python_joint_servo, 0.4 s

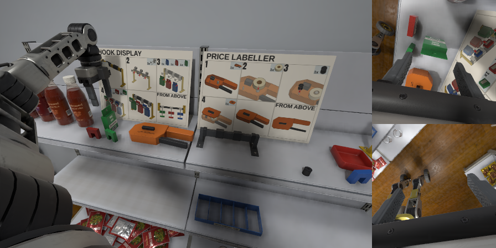R joints 134 67 -105 93 -71 115 -152, 388 -383 244, 0 0 -100, 0 -100 0, 110. L joints 116 84 -94 59 81 -110 93, 328 660 142, 0 0 -100, 86 51 0, 73. Torso joints 483. Base. Head 41 32. Camera 108 58 378, 64 55 -53, 65 -76 0
right.servo_j([2.339, 1.166, -1.832, 1.620, -1.240, 2.001, -2.654])
right.gripper.move(0.110)
left.servo_j([2.022, 1.473, -1.642, 1.023, 1.405, -1.912, 1.626])
left.gripper.move(0.073)
torso.move(0.483)
base.move(0.000, 0.000, 0.000)
head.move(0.707, 0.560)

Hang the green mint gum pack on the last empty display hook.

left.servo_j([1.911, 1.504, -1.680, 1.056, 1.479, -1.787, 1.629])
